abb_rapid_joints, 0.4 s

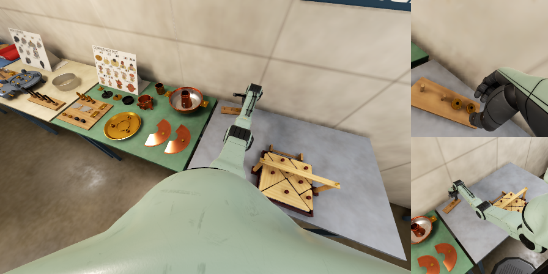R joints 23 51 43 4 -57 -6, 827 -291 893, 0 0 -100, 95 -32 0, 36, tips 20 28 149, 31 83 150, 8 83 150, -13 48 79. Torso joints 652. Base. Camera 99 -1 1618, 54 -1 -84, -1 -100 0
MoveAbsJ [23.4,50.6,43.0,3.5,-56.9,-6.0], vmax, fine, tool0;
g_MoveTo 35.8;
Set_thumb [19.6,28.4,149.0];
Set_index [30.9,83.3,150.0];
Set_middle [8.2,83.3,149.9];
Set_ring [-13.4,48.4,79.4];
Set_torso [652.3];
Set_base [0.0,0.0,0.0];

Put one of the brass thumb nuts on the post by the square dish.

MoveAbsJ [23.3,50.5,44.2,3.4,-58.0,-5.8], vmax, fine, tool0;
Set_thumb [19.3,28.2,149.1];
Set_index [30.8,82.7,150.0];
Set_middle [8.2,83.3,149.2];
Set_ring [-13.4,48.6,79.0];
Set_torso [638.2];
Set_base [-0.1,0.0,0.0];
